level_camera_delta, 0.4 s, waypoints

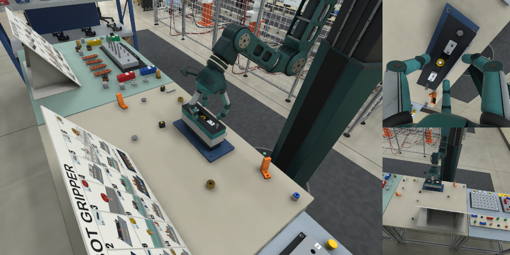R 67 440 554, -3 100 -1, 82 3 58, 73, tips 0 -45 152, 39 22 152, -39 22 152. Base. Camera 551, 2 68 73, 100 -4 0

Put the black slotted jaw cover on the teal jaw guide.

R500484500500499500512t500495501i504503501m495503501 B500500500
